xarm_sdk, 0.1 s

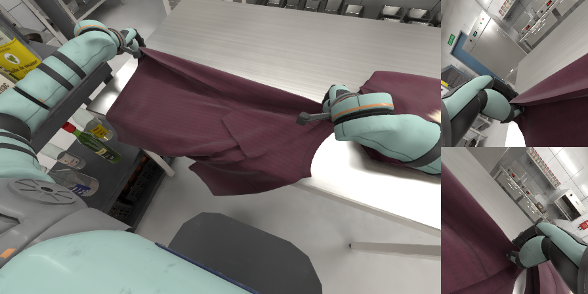R 534 -86 58, 25 1 -97, 97 0 25, 0, tips 13 37 102, 17 49 105, 5 48 105. L 598 529 63, 32 10 -94, -90 -29 -34, 0, tips 16 -34 103, 19 -47 105, 8 -45 105. Base. Head 22 52. Camera 167 30 455, 39 23 -89, 37 -93 -8
right.set_servo_cartesian([533.6, -85.7, 57.8, 165.8, -0.3, 89.8])
right.set_gripper_position(0)
right.move_thumb(13.4, 37.3, 102.1)
right.move_index(16.9, 48.8, 105.0)
right.move_middle(5.1, 48.2, 104.6)
left.set_servo_cartesian([597.7, 529.3, 63.5, -160.4, -0.2, -72.3])
left.set_gripper_position(0)
left.move_thumb(15.9, -34.4, 102.8)
left.move_index(18.9, -47.1, 104.7)
left.move_middle(7.5, -45.5, 104.7)
base.move(0.0, 0.0, 0.0)
head.move(22.0, 52.1)

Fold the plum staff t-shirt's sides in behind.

right.set_servo_cartesian([533.4, -86.0, 58.1, 165.8, -0.3, 89.8])
right.move_thumb(17.3, 63.4, 86.4)
right.move_index(16.6, 26.8, 93.6)
right.move_middle(4.4, 37.3, 99.0)
left.set_servo_cartesian([597.4, 529.7, 63.8, -160.3, -0.3, -72.3])
left.set_gripper_position(5)
left.move_thumb(17.7, -62.8, 86.4)
left.move_index(15.8, -26.4, 93.4)
left.move_middle(4.3, -34.8, 99.0)
base.move(52.3, -1.0, -0.1)
